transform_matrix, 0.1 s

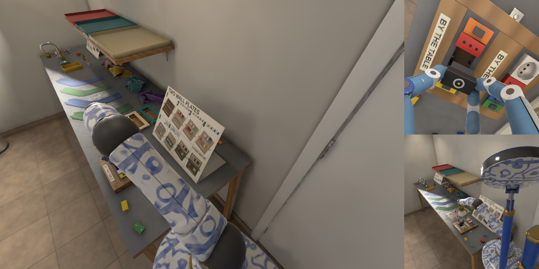R 630 67 96, -2 -3 -100, 2 -100 3, 31, tips 0 -47 148, 8 8 147, -8 8 148. Base. Head -39 45. Camera 4 100 743, 55 -44 -70, -63 -78 0
matrix: 1.000 0.017 -0.019 0.630 0.017 -1.000 -0.026 0.067 -0.020 0.025 -0.999 0.096; gripper: 0.031; thumb: 0.000 -0.047 0.148; index: 0.008 0.008 0.147; middle: -0.008 0.008 0.148
base: 0.000 0.000 0.000
head: -0.677 0.782

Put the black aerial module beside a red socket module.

matrix: 1.000 0.003 -0.017 0.646 0.002 -0.999 -0.033 0.076 -0.017 0.033 -0.999 0.089; gripper: 0.016; thumb: 0.000 -0.035 0.146; index: 0.007 0.001 0.145; middle: -0.006 0.000 0.145
